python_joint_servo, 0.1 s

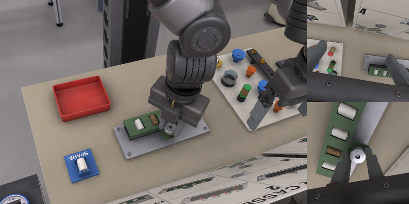R joints 87 7 -130 81 -50 3 -145, 532 -123 57, 0 0 -100, 76 65 0, 27. L joints 46 -15 -17 64 7 -112 16, 631 44 178, 0 0 -100, 0 -100 0, 110. Torso joints 892. Camera 856 -351 635, -54 29 -79, 33 94 12
right.servo_j([1.526, 0.124, -2.268, 1.416, -0.870, 0.056, -2.526])
right.gripper.move(0.027)
left.servo_j([0.811, -0.261, -0.300, 1.115, 0.115, -1.960, 0.286])
left.gripper.move(0.110)
torso.move(0.892)

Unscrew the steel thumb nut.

right.servo_j([1.544, 0.111, -2.312, 1.422, -0.830, 0.074, -2.708])
right.gripper.move(0.042)
left.servo_j([0.813, -0.262, -0.300, 1.111, 0.115, -1.958, 0.287])
